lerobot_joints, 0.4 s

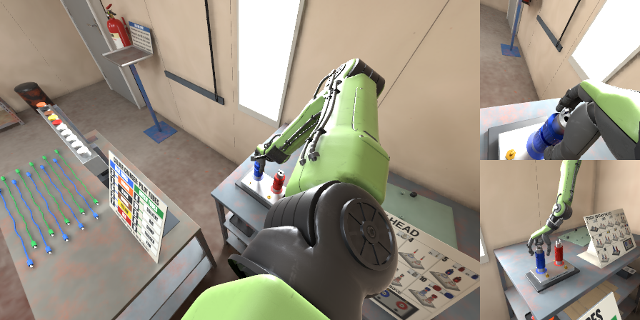R joints -64 101 101 -35 143, 353 -534 975, 6 5 -100, 69 -73 1, 61, tips 15 9 124, 24 84 125, 6 85 126, -10 40 65. Torso joints 882. Base. Head -52 50. Camera 97 -61 1632, 40 -51 -77, -79 -61 0
{"j1.pos": -64.2, "j2.pos": 100.5, "j3.pos": 101.3, "j4.pos": -35.3, "j5.pos": 143.1, "grip.pos": 64, "thumb_x.pos": 15.2, "thumb_y.pos": 8.6, "thumb_z.pos": 124.0, "index_x.pos": 24.0, "index_y.pos": 84.2, "index_z.pos": 125.4, "middle_x.pos": 6.4, "middle_y.pos": 85.0, "middle_z.pos": 125.6, "ring_x.pos": -9.9, "ring_y.pos": 39.8, "ring_z.pos": 65.0, "t1.pos": 881.5, "forward.pos": 0.0, "left.pos": 0.0, "turn_left.pos": 0.0, "pan.pos": -52.1, "tilt.pos": 50.0}

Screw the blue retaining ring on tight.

{"j1.pos": -59.9, "j2.pos": 96.3, "j3.pos": 99.4, "j4.pos": -28.5, "j5.pos": 124.1, "grip.pos": 64, "thumb_x.pos": 15.3, "thumb_y.pos": 8.5, "thumb_z.pos": 124.0, "index_x.pos": 24.0, "index_y.pos": 84.4, "index_z.pos": 125.4, "middle_x.pos": 6.4, "middle_y.pos": 85.2, "middle_z.pos": 125.6, "ring_x.pos": -9.9, "ring_y.pos": 39.9, "ring_z.pos": 65.4, "t1.pos": 881.5, "forward.pos": 0.1, "left.pos": 0.0, "turn_left.pos": 0.0, "pan.pos": -52.1, "tilt.pos": 50.0}
